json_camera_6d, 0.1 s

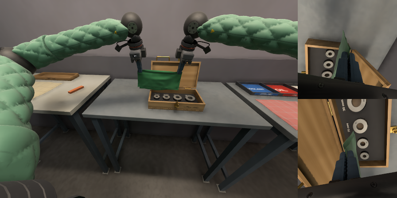R 169 -154 550, -7 66 75, -8 74 -66, 3. L -49 -166 566, 11 67 74, 8 -75 66, 3. Head 16 34. Camera 381, 0 -82 -57
{"right": {"position": [0.169, -0.154, 0.550], "rotation": [0.994, 0.110, -0.003, -0.085, 0.745, -0.662], "gripper": 0.003}, "left": {"position": [-0.049, -0.166, 0.566], "rotation": [-0.991, 0.012, 0.131, 0.078, -0.745, 0.662], "gripper": 0.003}, "head": [0.280, 0.594]}

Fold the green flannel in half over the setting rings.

{"right": {"position": [0.194, -0.153, 0.550], "rotation": [0.994, 0.109, -0.003, -0.084, 0.750, -0.656], "gripper": 0.003}, "left": {"position": [-0.026, -0.167, 0.567], "rotation": [-0.991, 0.019, 0.136, 0.076, -0.751, 0.656], "gripper": 0.004}, "head": [0.278, 0.593]}
